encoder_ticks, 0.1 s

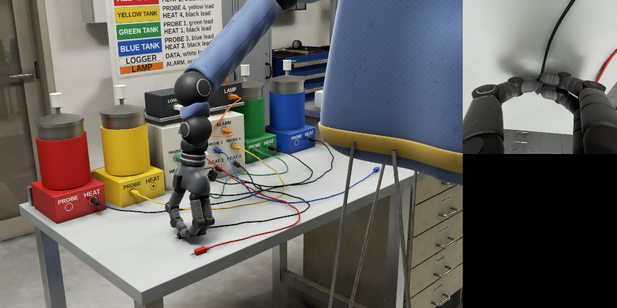R joints 85 19 -123 107 -48 -16 0, 613 35 9, 4 17 -98, -99 13 -2, 5, tips 0 -15 159, 15 11 160, -15 13 160. Torso joints 855. Base. Camera -270 896 575, 62 -73 -28, -77 -64 -3
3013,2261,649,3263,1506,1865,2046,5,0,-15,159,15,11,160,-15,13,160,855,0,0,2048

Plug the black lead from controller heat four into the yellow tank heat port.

3020,2263,654,3272,1498,1868,2053,0,0,-8,155,15,7,158,-15,7,158,855,0,0,2048
